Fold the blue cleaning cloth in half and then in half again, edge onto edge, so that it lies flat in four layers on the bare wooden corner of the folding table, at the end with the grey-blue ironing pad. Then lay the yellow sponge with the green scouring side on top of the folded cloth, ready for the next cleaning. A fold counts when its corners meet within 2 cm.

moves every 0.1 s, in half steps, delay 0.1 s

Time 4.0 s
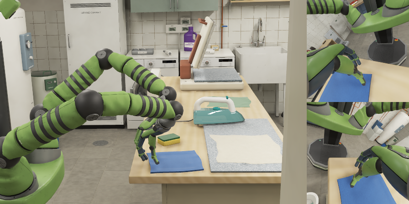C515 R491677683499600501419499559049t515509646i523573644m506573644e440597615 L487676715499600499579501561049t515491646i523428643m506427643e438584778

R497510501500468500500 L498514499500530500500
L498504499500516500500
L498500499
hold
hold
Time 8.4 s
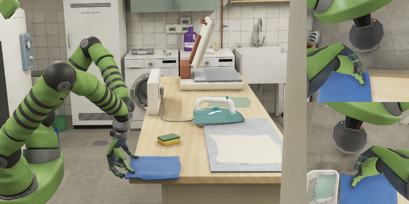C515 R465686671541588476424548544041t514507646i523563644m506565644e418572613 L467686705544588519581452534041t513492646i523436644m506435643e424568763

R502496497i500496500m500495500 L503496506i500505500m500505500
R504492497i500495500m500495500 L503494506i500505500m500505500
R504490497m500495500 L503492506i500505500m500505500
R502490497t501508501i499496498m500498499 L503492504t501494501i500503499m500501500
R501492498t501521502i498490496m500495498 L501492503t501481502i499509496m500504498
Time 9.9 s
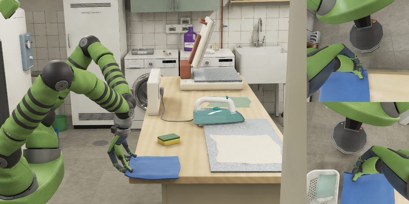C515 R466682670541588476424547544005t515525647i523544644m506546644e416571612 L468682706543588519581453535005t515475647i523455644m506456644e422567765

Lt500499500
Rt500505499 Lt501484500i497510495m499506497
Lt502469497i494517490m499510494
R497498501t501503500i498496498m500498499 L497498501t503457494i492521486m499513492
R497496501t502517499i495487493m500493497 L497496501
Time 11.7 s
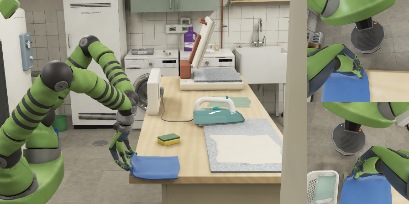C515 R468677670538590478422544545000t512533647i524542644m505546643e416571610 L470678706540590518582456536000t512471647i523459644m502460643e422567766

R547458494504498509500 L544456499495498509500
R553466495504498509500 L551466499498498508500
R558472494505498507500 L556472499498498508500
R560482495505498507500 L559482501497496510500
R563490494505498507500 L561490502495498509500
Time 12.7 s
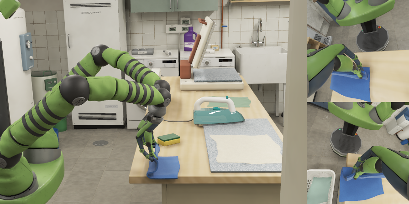C515 R494668668525596486416529545000t512533647i524542644m505546643e431585613 L495669706526596513586471542000t512471647i523459644m501459643e436579763

R552532492505500507500 L550532500495498509500
R545534493503500506500 L543534501496498507500
R536532493503498506500 L536532502496498507500
R526528494505498507500 L526528503496498507500
R519522495505498507500 L517522503496498507500
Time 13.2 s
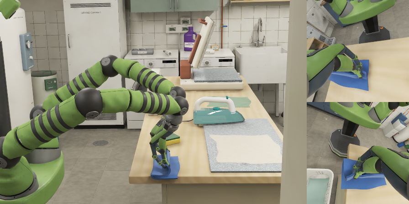C515 R506676667519598490413521545000t512533647i524542644m505546643e441597617 L506676705519598509587479544000t512470647i523459644m501459643e446591760

R509514496 L508512502497498505500
hold
Lt506462493
hold
hold
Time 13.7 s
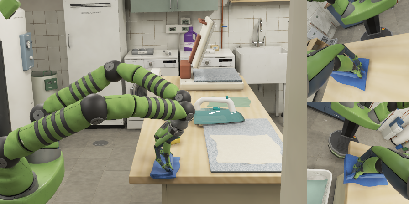C515 R509679667516598493412517544000t512533647i524542644m505546643e444602618 L509679705515599507588483545000t511470646i523459644m501459643e449596759

R498494503 L499494506
R497490510 L500490509i492522487
R495492513 L498494512
R495500513 L498502512
Lt506462493
hold
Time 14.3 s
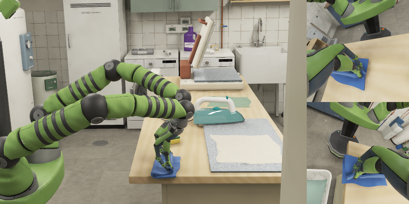C515 R509679669516598493412517544000t512534647i524542644m505546643e444602620 L509679707515599508588483545000t511469646i524459644m501459643e448595760

R497498501
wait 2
R497496501t506533493i493481488m500489494 L499496502t506466495i493517489m504511494
R497494501t504516498i497495494m501498497 L502494501t505482499i497504495m504501497
R497492501t504497501i500510499m501509500 L504492500t504501500i499489499m503489499
R498490499t503490501i501515500m501511501 L510492499t503509500i500485500m500485500
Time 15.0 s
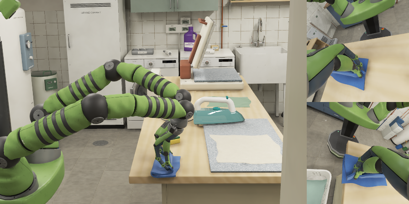C515 R508679669516598492412518544000t511534646i523543644m505547643e444602620 L509679708515599508587483545000t512468646i524457644m506456644e448595760

R503488499t503487500i499514499m500509500 L515490497t502511500i499486500m500488499
R512486500t501490499i499509500m500505500 L522488498t501509500
R523482499t500497500i499502500m500501500 L529482498t500503500i499497500m500498500
R531476497500502500500t500496500i500502501m500502500 L531476497500498500500t500503500i500498500m500498500
R525460491500514500500t500491500i500507500m500508500 L524466486497484501500t500508500i500493500m500493500
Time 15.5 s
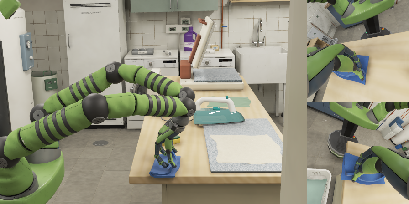C515 R511676669516598493412517544021t515523647i523560643m506559644e445603622 L514676707515599507588483545022t515477647i523440644m506440643e450598758

R512444479502526501500t500486499i500513500m500513500 L510456474496470503500t500512500i500490500m500490500
R493430455502532501500i500511500m500511500 L495454447494462503500
R479426431502534501500 L484460422493460505500
R465434414503534502500 L475474406492458507500
R456444407503534502500m500501500 L472484402493458505500
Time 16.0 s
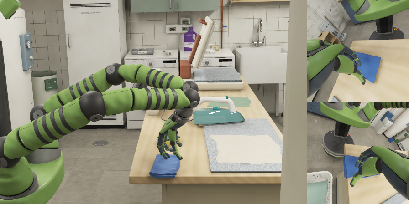C515 R513663662513599491422516560047t515510646i523573644m506573644e442598618 L516668698511599507576487564043t515489647i523430644m506430644e450598753

R447456402503534504500t500498500 L469496403491458504500
R442464402503534504500 L468502405491460504500
R440470403503536504500 L467512406491460504500
R440474403503536502500 L466518408491460504500
R437478403502534501500 L469528419491458504500
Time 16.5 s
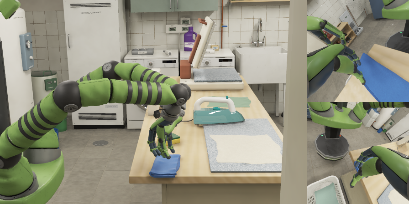C515 R501653639509599490442513580050t515508646i523573644m506573644e425585599 L509667675505600504550494586044t515489647i523430644m506430644e448594749

R435482402502534501500 L475534434491458504500
R434486404503534504500 L482536458490458506500
R433488406503534504500 L489534478491462504500
R435490411503534504500 L495522493494474503500
R438492418502534501500 L497510501
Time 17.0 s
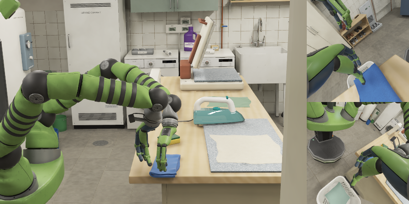C515 R486650616504599490466511594050t515508646i523573644m506573644e404574588 L504675660500600498519502598044t515489647i523430644m506430644e446592748

R447496427503534502500
R455496441502532501500
R472496464501522503500 L499498502
R487496486
hold
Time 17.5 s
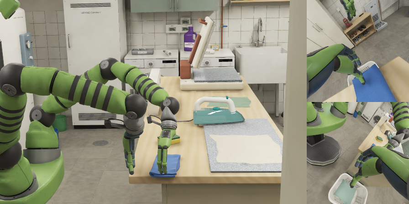C515 R475649599501600491491509599050t515508646i523573644m506573644e389567586 L504676660499600497514503599044t515489647i523430644m506430644e446591748

R498500503500500500500
R496498503
L496500503
L498512503
L498526503498500499500
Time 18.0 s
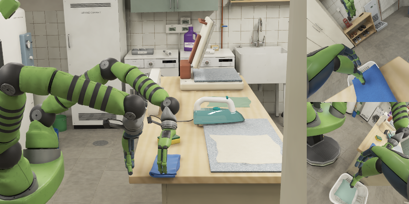C515 R474649599500600491492509599050t515508646i523573644m506573644e389567586 L504676660499600497514503599044t515489647i523430644m506430644e446591748

L498528503
L497518501501500498500
L497512494515500497500
L496514486530500496500
L496516479538500494500
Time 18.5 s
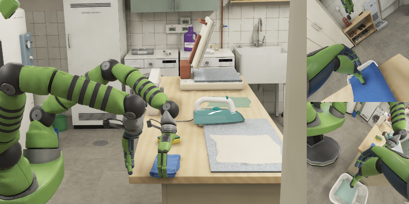C515 R474649599500600491492509599050t515508646i523573644m506573644e389567586 L504681660500600499514501599044t515489646i523430644m506430644e447593747

L496516479541500493500t499498500
L495516484541500493500
L495516488541500493500t499495500
L495516493541500493500t500494500
L496516495540500495500t500499500i500502500m500502500
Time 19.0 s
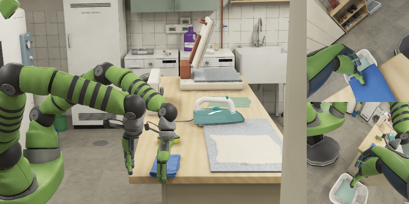C515 R474649599500600491492509599050t515508646i523573644m506573644e389567586 L504683658505595531513469594047t515492646i523430644m506430644e442593726

L497510498527500497500t500496501m500501500
L498504503t501486502i500508498m500504499
L498498508t501500500i500504500m500504500
L498498508i500503501m500504501
L499498506i500502501m500504500
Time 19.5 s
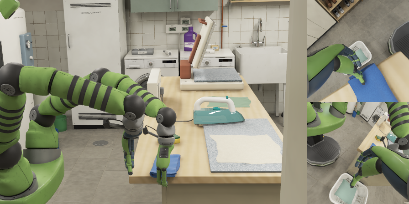C515 R474649599500600491492509599050t515508646i523573644m506573644e389567586 L504684658507587548512451586038t515488647i523436643m506434643e440596715

L501496507i500504500m500505500
L498494508i500505500m500505500
L498492508i500505500m500505500
L498490508i500505500m500505500
L499490506t500494501i500503499m500501499
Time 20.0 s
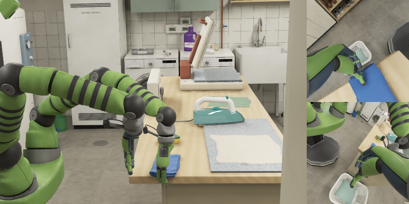C515 R474649599500600491492509599050t515508646i523573644m506573644e389567586 L504684659507587548512451587035t515491646i523441644m506441644e440596716

L498490503t500481502i499508497m500504498
L499490502t500496500i500504500m500504500
Lt500497499m500503501
L497492501t500499499i501501502m500503501
L497492501t500495500i500503501m500504501
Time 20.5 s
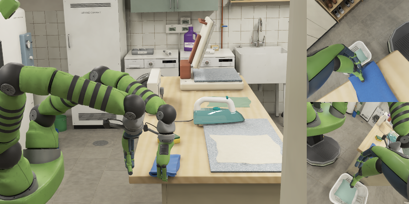C515 R474649599500600491492509599050t515508646i523573644m506573644e389567586 L504682660507587548512452587021t515483647i523448643m506446643e440595717

L497490501t500495500i500505500m500505500
Lt500495500i500506500m500505500
L499494502t500495500i500506500m500505500
L498494503t500495500i500506500m500505500
Li500506499m500506499
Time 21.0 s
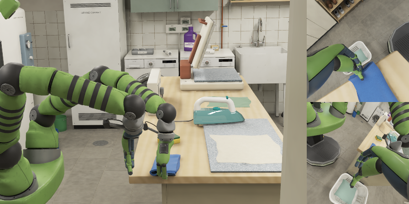C515 R474649599500600491492509599050t515508646i523573644m506573644e389567586 L504681660507587548512452587008t515476647i523454645m506453644e439594717

Lt500497500i499504498m500502499
Lt501481500i496511494m500506496
Lt502466497i494518490m499510494
Lt503458494i493523486m499513492
hold
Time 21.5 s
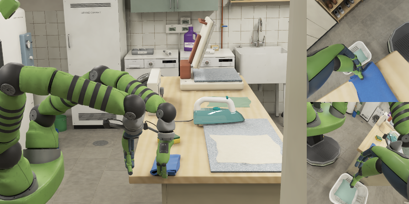C515 R474649599500600491492509599050t515508646i523573644m506573644e389567586 L504680660507587548512452587004t514475647i521457644m505454644e439594717

hold
Lt503459494
hold
hold
L498496503
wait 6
L500484509490500501500
L501466519480500503500
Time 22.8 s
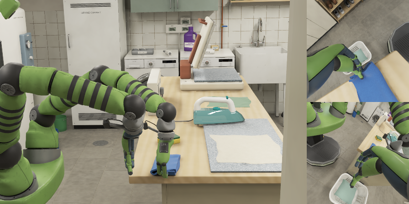C515 R474649599500600491492509599050t515508646i523573644m506573644e389567586 L504680660507588548512452587003t514474647i523457644m505454644e439594717

L504450534473500503500e500460566
L504444543473500503500
L504444550473500503500
L505450557472500505500
L507460566472500505500
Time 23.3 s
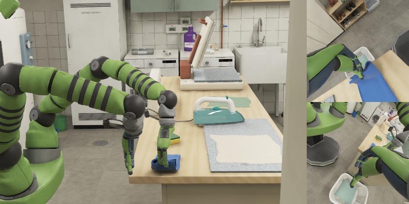C515 R474649599500600491492509599050t515508646i523573644m506573644e389567586 L505671666505595531513469594003t514473647i523457644m505453644e439585732

L509468571472500505500m500514492
L509476574473500503500
L508484576473500503500
L507494577474500506500
L510504577474500506500
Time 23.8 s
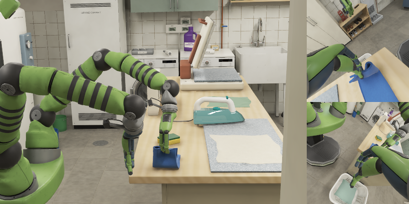C515 R474649599500600491492509599050t515508646i523573644m506573644e389567586 L507664681502600509514491599003t515473648i523457644m506453645e438581754

L511514575472500505500
L509520574473500503500
L509528571473500503500
L507532566472500505500t503461493
L506538558472500505500
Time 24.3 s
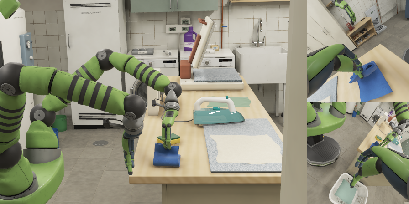C515 R474649599500600491492509599050t515508646i523573644m506573644e389567586 L509667697499599487514513598003t515472648i523456644m506453645e439585773

L504536550472500505500
L504532539475500504500t503461493m499515491
L502526529475500504500i493523486m499516491
L500516516482500504500
hold
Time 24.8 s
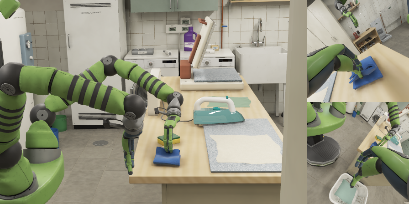C515 R474649599500600491492509599050t515508646i523573644m506573644e389567586 L510675706496594466513534593003t514472647i523456644m504453645e442595788

hold
L498498499t503460493
hold
Li492523486
Lm502516491
hold
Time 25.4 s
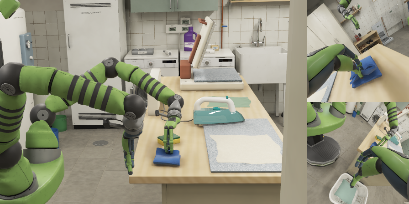C515 R474649599500600491492509599050t515508646i523573644m506573644e389567586 L510676707495593462513538592002t515472646i524456644m503453645e442597790

L498500499i492524486
hold
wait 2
L497496501
L497494501t502471497i495515491m501509493
L497492501t500492500i499497497m502496497
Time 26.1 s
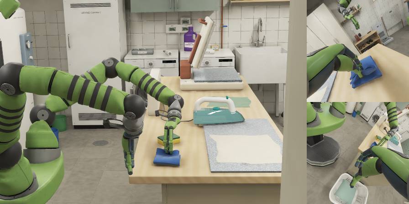C515 R474649599500600491492509599050t515508646i523573644m506573644e389567586 L510676707495593462513538592002t515472646i523456644m504453645e443597789

L497492501t500506500i500484499m502487498
L499488506t500510500i500485499m501487499
L501486514t500512500i500487499m500489499
L503480527t500505500i500495500m500496500
L503476536501498498500t500503500i500498500m500498500
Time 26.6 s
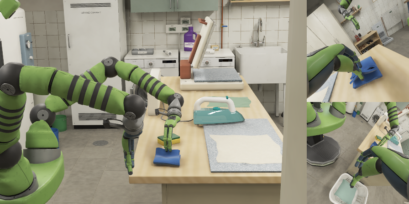C515 R474649599500600491492509599050t515508646i523573644m506573644e389567586 L510674708495593463513538592026t515479647i523439643m506438643e442596790

L502472538506492501500t500506500i500494501m500494501
L499468538511484501500t500512499i500489500m500489500
L499468547514478503500t500516498i500485500m500485500
L500468562515474502500t500518498i500484500m500484500
L500474573515474502500t500517497i500484500m500484500
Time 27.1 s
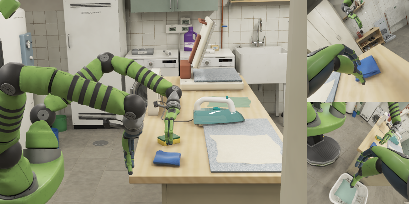C515 R474649599500600491492509599050t515508646i523573644m506573644e389567586 L511668717497595467505533594050t515491646i523426644m506426644e436590792

L499480575514476503500
L498486577514476503500
L497490576514476503500
L498496579515476502500
L498500577515476502500
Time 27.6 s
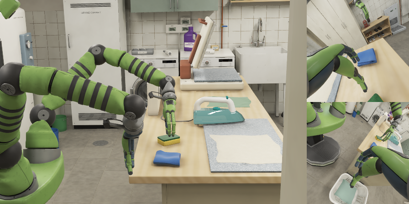C515 R474649599500600491492509599050t515508646i523573644m506573644e389567586 L512664735500598479484521596082t515507643i523410644m506410644e426581795

L498508577517476503500
L498512574517476503500
L498518565514476503500
L498524554514476503500
L498526536515476502500
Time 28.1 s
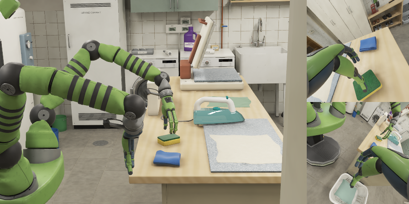C515 R474649599500600491492509599050t515508646i523573644m506573644e389567586 L512667753501600491465509593082t515507643i523410644m506410644e420576797

L498524520515478502500
L498516508511484501500
hold
hold
hold
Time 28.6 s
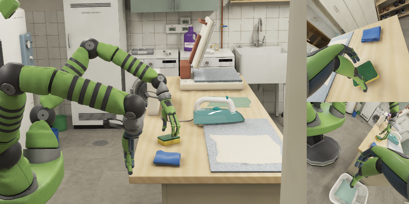C515 R474649599500600491492509599050t515508646i523573644m506573644e389567586 L512672759500600500451500587082t515507643i523410644m506410644e418574794

L498508499
L497520501498498499500
L497532501498496499500
L499538502500494500500t500497500i500503500m500503500
L499534502500496500500t500498500i500501500m500501500e515510497
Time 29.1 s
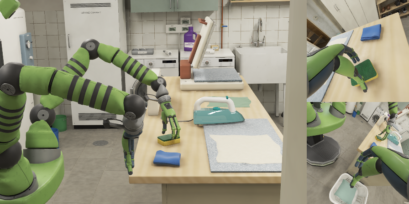C515 R474649599500600491492509599050t515508646i523573644m506573644e389567586 L512676759500600500450500586082t515507643i523410644m506410644e419575795

L499526502t500495502i500504500m500502500
L497514501t500499500i500501500
Lt500496501i500503500m500502500
Lt500500499m500502500
Lt500498501i500503500
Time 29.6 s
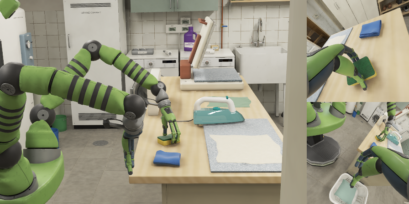C515 R474649599500600491492509599050t515508646i523573644m506573644e389567586 L512681759500600500449500586074t515502645i523414644m506413644e421576795

Lt500494502i500505500m500503500
Lt500495501m500505500
Lt500491501i500509500m500510500
Lt500497500i500505500m500510500
Lt500496500i500505500m500505500
Lt499500500i500501500m500501500
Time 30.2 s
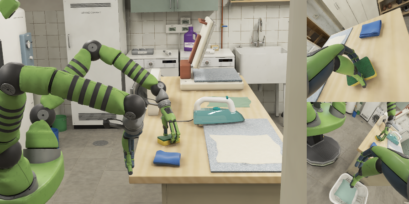C515 R474649599500600491492509599050t515508646i523573644m506573644e389567586 L512681759500600500449500586060t515498645i523422644m506422644e421576795

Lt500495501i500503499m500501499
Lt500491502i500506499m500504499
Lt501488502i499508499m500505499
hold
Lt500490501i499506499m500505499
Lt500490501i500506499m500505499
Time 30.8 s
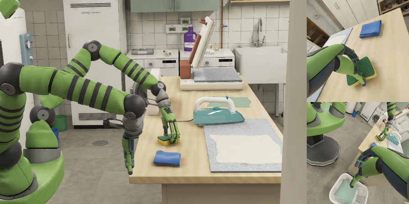C515 R474649599500600491492509599050t515508646i523573644m506573644e389567586 L512681759500600500449500586052t515492646i523426643m506424644e421576795

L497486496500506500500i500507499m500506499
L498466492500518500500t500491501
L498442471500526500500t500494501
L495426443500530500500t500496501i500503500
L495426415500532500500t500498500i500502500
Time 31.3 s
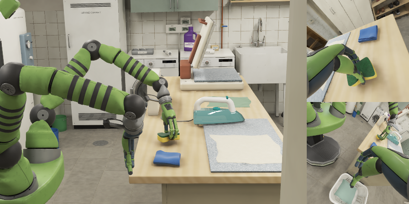C515 R474649599500600491492509599050t515508646i523573644m506573644e389567586 L512674756500600500459500591046t515489647i523429643m507427644e421576794

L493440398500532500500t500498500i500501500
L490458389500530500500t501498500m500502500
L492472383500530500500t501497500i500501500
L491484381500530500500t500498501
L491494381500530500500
